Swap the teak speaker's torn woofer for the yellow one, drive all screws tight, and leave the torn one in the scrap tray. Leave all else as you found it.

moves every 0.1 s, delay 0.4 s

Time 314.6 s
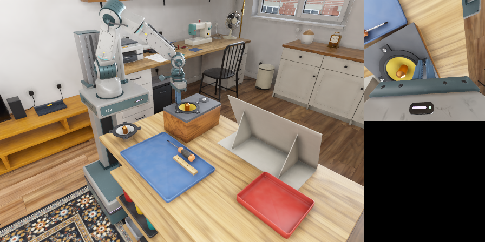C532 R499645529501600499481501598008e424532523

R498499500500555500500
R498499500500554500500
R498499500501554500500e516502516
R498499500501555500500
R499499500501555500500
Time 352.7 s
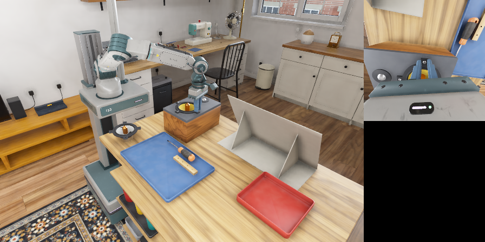C532 R524643504501600500442501418015e433563496

R499502499
R498505499
R498508499500504500500
R498506499500524500500e518503510
R499502500500544500493e518497515
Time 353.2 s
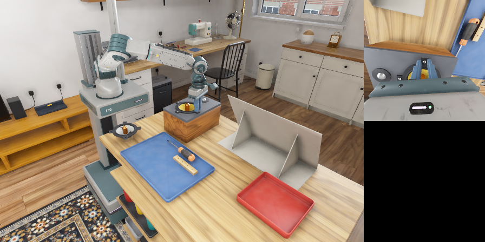C532 R524643504501600501442501418015e433563496

R499500500500553500500
R498500500500555500497
R498500499500555500500e519493519
R499500499500555500500
R499500499500555500500
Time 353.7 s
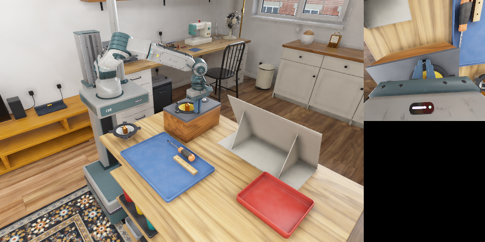C532 R524645503501600500408501461009e434561498

R499500499500552500500
R499501500500488500500
hold
hold
hold
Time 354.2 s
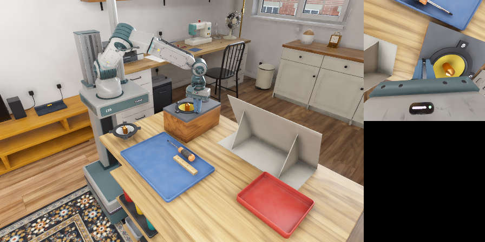C532 R524645503501600499418501557008e437554506

hold
R498501500501523500500
R498501500501546500500e518498516
R498501500500554500500
R498501501500555500500
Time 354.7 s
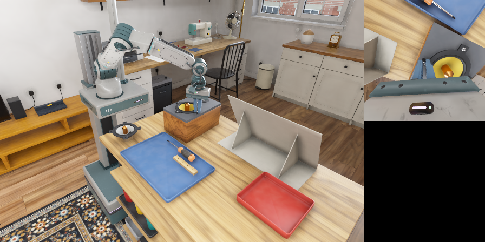C532 R524645503501600499406501533008e436555504

R498501501501555501500
R498501501501555501500e519500519
R498501500500555500500
R498501500500555500500
R498501500501555500500
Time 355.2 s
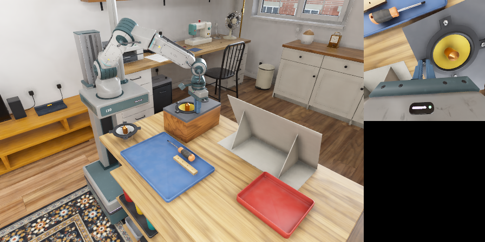C532 R523645502500600499484501599008e439550511

R498501500501551500500
R498501500500531501500
R498501500500511501500
hold
hold
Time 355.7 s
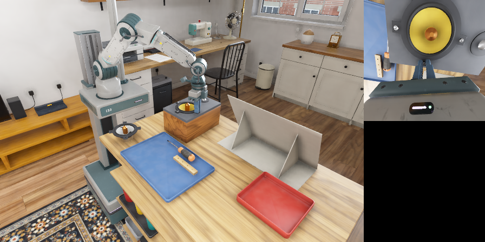C532 R522645503500600500568501573008e442546519

R498501500501522500500
R498501500501546500500
R498501500500554500500e517503518
R498501500500555500500
R498501500500498500500
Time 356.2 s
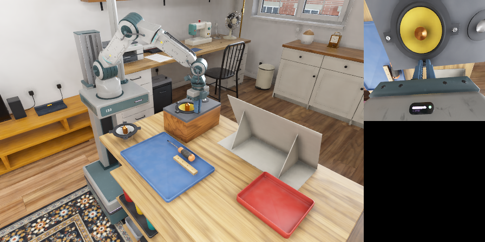C532 R522645503499600500584501555008e443546521

hold
hold
hold
hold
R498501500501499500506
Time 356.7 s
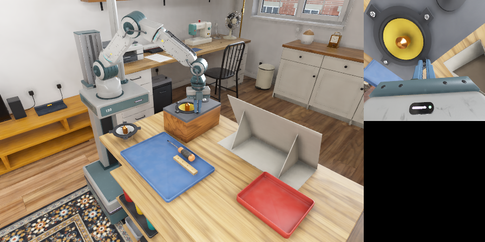C532 R522645503499600500598501518008e444545524

hold
R499500499500499500500
hold
R499500499500500500527
R498494499
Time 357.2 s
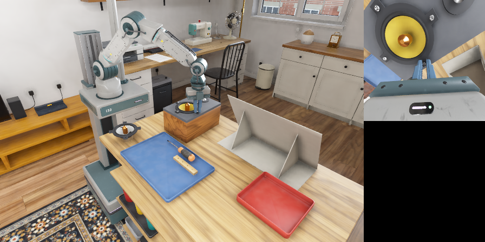C532 R522645503499600500598501518014e444545524

R498484499
R497478490501497500500
R494479477503494501500
R492487463503493501500
R490497453503493501500
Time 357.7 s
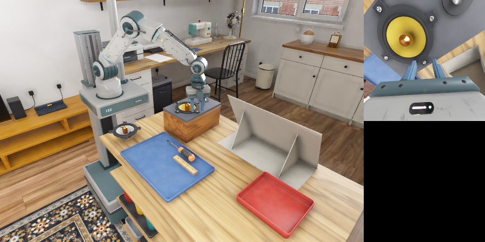C532 R522642503499600500598501519041e443543525

R490502449503493501500
R490502448503493501500
R488502448503493501500
R487504449503493501500
R488512451503493501500
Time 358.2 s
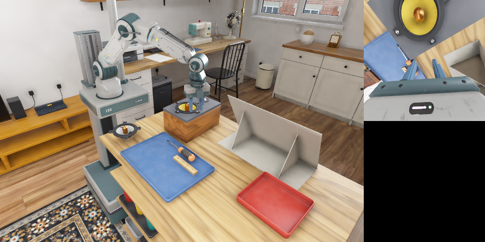C532 R518635483497600505595501531041e441549515

R489522456503493501500
R492533470503493502500
R495541485502493502500
R497542496502493501500
R497538499502493501500
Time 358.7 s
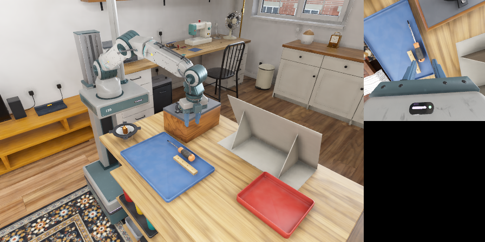C532 R512640457494599511590501543041e443566500

R497533499502493502500
R498529500502493502500
R498523501502493502500
R498517501502493502500
R499511500502495501500
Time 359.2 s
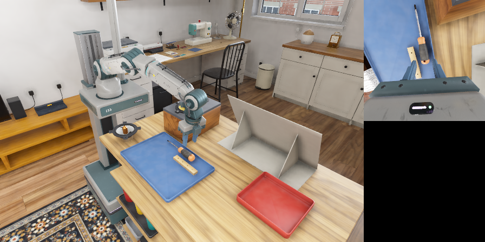C532 R510662453489598514583501556041e447581496

hold
hold
hold
R498509500500501500500
R497518501500503500497
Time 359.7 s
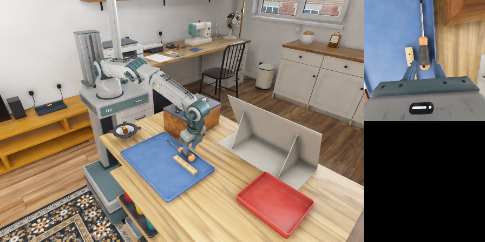C532 R510668453485598516577501563041e449589495

R498522500500502500507
R498520500
R499517500
R499512500
hold
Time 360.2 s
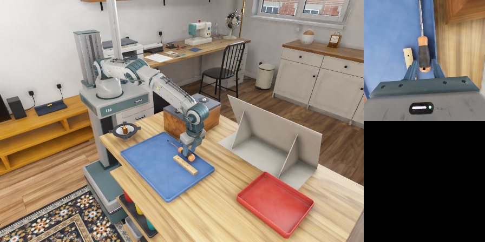C532 R510674453486598516579501561038e450592495

R499503500
hold
R499501499500501500497
hold
R499501500500500500497
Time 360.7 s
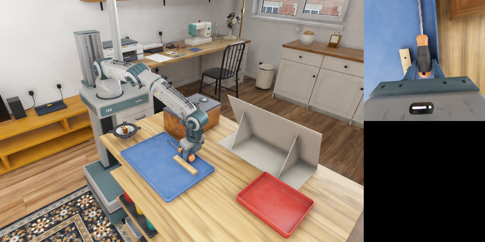C532 R510679453486598516579501561038e450594494

hold
R499501500500500499497
hold
R499501500500500500500
hold
hold
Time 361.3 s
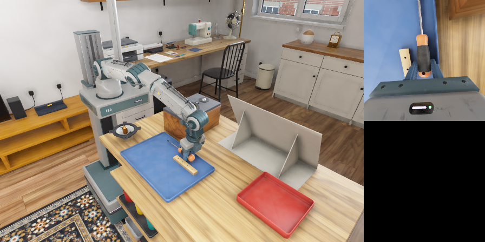C532 R510679453486598516579502561034e450594494

hold
hold
hold
hold
hold
R497496502497500498500e500483505
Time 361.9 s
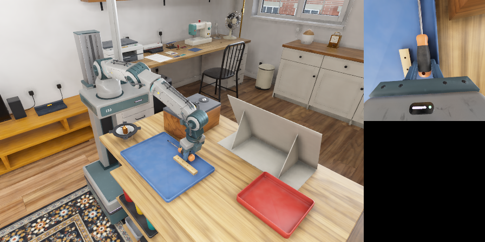C532 R510679453486598516579501561033e450594494

R495490505494500495500
R493483507491500492500
R493480507490500491500
R493482507491499492500
R492485507492499493500
R493487508493500494500
R493486507493500494500
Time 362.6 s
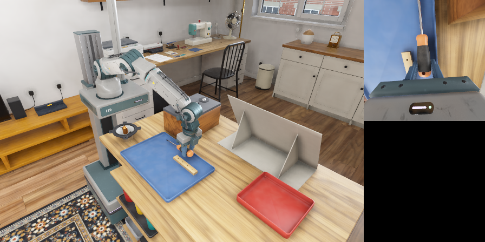C532 R508672456496600503579501561033e442574496

R492487507493500494500
R491488508493500494500
R491489509493499495500
R491488510493499494500
R487484513490500492500
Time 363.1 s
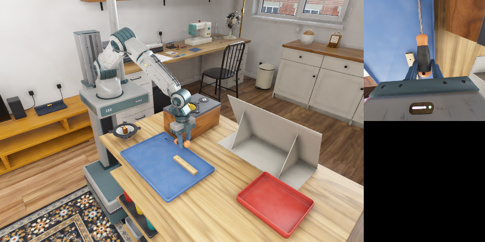C532 R505664461508599488579501561033e435555503

R483480518488500490500
R482481520488499490500
R483484518489500491500
R485488515491500492500
R487490514492499493500
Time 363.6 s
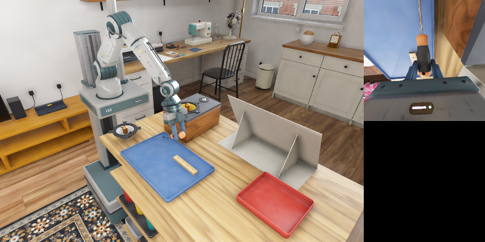C532 R499656468522593470579501562033e430539518

R488491511496500496500
R489493510502500502500
R488495508506501506500
R488495507508501507500
R490494508509500508500
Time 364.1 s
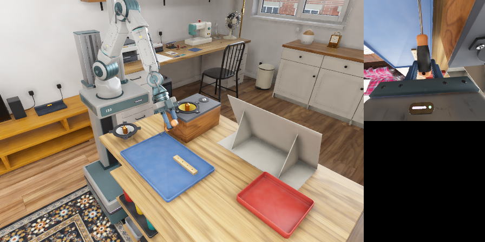C532 R492648477536583456578500563034e435530543

R489493510510499509497
R487491514512499510497
R484490518514500511500
R482491519514500511500
R482493518513499510497
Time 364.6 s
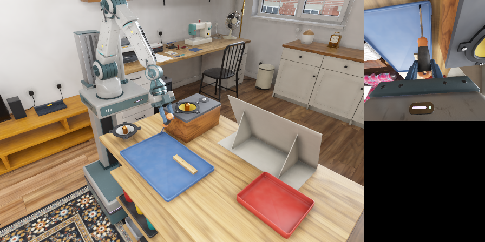C532 R486645483524592468579501562032e419526533

R483495517511499509500
R485496515509500508500
R488499512507500506500
R490501510506500504500
R492504507504500503500
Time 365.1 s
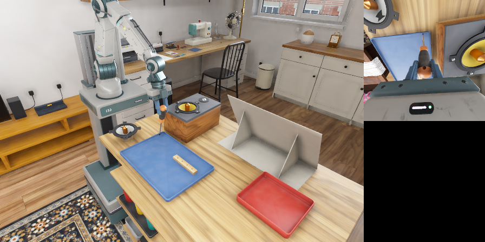C532 R478640494507599490578501563032e412525531

R495505504503500502500
hold
hold
R499505499
hold
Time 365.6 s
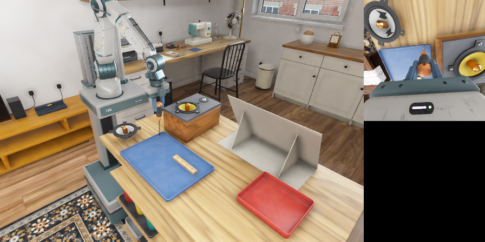C532 R473639499499600499578501563032e412524531

hold
R499495499500500500490
R499482499500500500490
R500467499500500500490
R500458499501499500500
R499452499501492500500
R499449501500484500500
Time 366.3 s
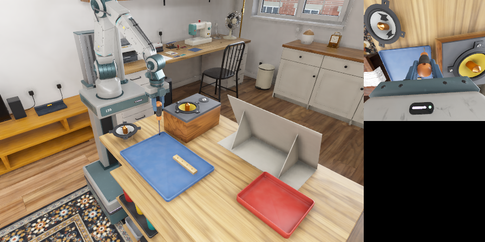C532 R473637499499600499578501563032e410523533

R503450504500474500500
R510453507500466500500
R522461513500462500500
R531470520500462500500e514505490
R538481523500462500500
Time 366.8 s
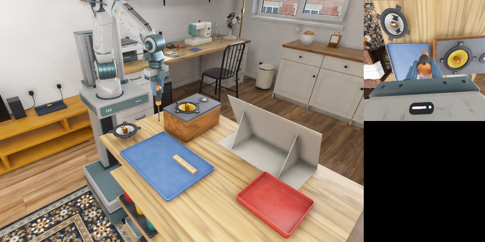C532 R474612500499600499566501575031e404518545

R541490523501462500500
R543496525501462500500
R543500526500463499500
R542502526500463499500
R540503525500462499500
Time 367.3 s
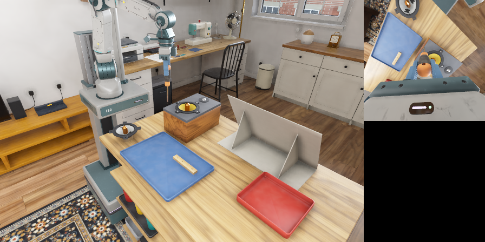C532 R490595510499600499500501600031e408520541

R535504522500462500500
R529505519501463500500
R520510513501463499500
R512516507500464499500
R504518503500470499500
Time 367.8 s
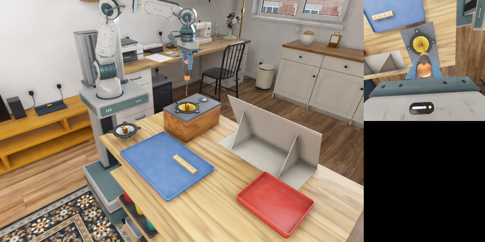C532 R515594524500600499433501575031e424529531

R500516501500478500500
R498509498500489500500
hold
R498500499
hold
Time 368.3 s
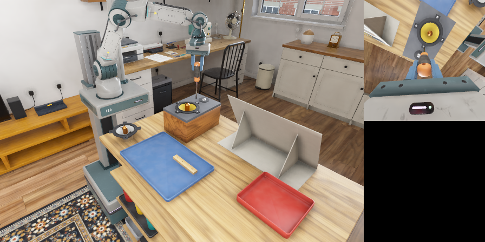C532 R524601530501600499402501521031e431534526

hold
hold
R497500498
hold
R498500498
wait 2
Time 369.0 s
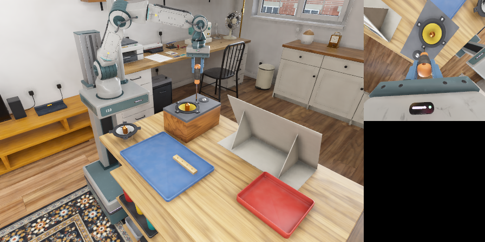C532 R524603530501600499401501515031e431535526

hold
R499503498
R499505498
R499506498501499500500
R499504499
R498504499
R498505499500502500500
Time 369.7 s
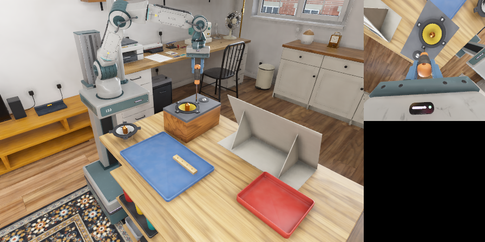C532 R524603529501600499401501515031e431535525

R498506498501509500500e519510501
R499506498501518501500
R500506498501530501500
R499507498500538501500
R499507498500542500500
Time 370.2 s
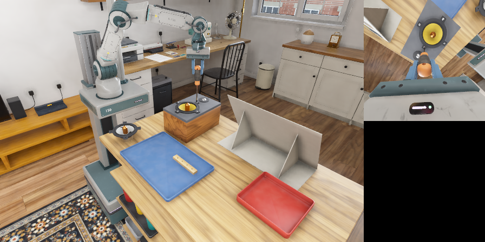C532 R524604529502600499402502520031e431535525

R499507498501543500500
R499507498501542501500
R499507498501542501500
R499507498501543501500
R499506498501541501500
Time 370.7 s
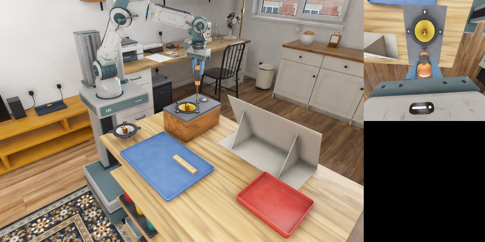C532 R525604529501600499437502578031e432533530

R499506499501534501500
R499506499501525501500
R498506499501514500500
hold
hold
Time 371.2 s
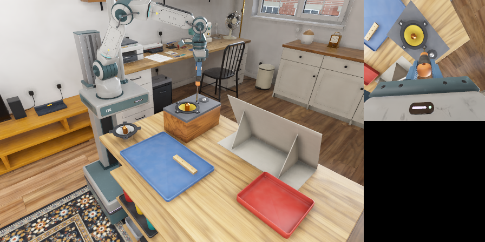C532 R525604528500600499505501600031e433531535

R499506499501501501500
hold
hold
R498506498501510500500
R499505498501520500500e517510501
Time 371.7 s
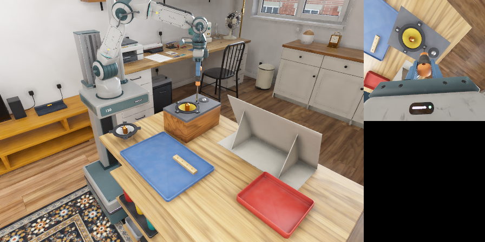C532 R524604528500600498517502599031e433531536

R499505498501531501500
R499505497501539500500
R498505498501543500500
R498505499501545500500
R499505499501545500500
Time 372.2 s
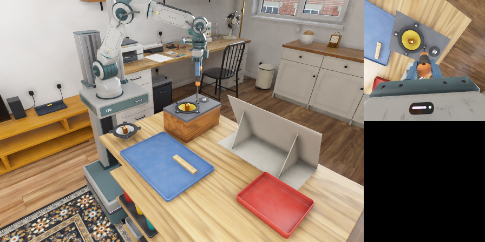C532 R524604528499600499542501591031e434531537

R499505499501543500500
R498505499501536500500
R498505499501527500500
R498505499501516500500
R499505499501508500500
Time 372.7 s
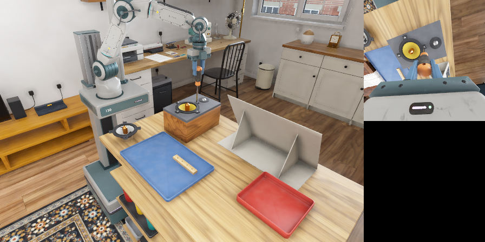C532 R524604528499600499594501535031e435530541

hold
hold
R499503499501500500500
R499500499501497500500
R498494499
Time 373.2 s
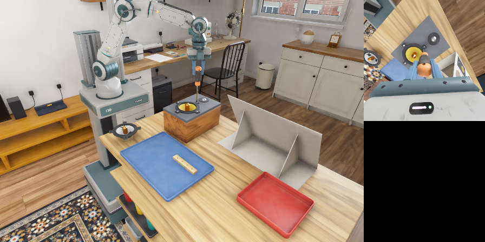C532 R523604528499600499599501512031e435530543

R496487498501497499500
R491483493501490499500
R486486487500479500500
R482492483500466500500
R478496481500456500500
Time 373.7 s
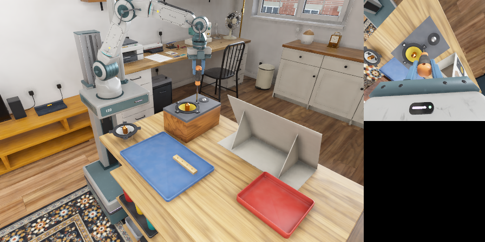C532 R523601528499600500599501516031e434529543

R476499478500452500500
R476500477500452500500
R475501478500452501500
R475501480500451501500e495502488
R478500482500451500500e496502488
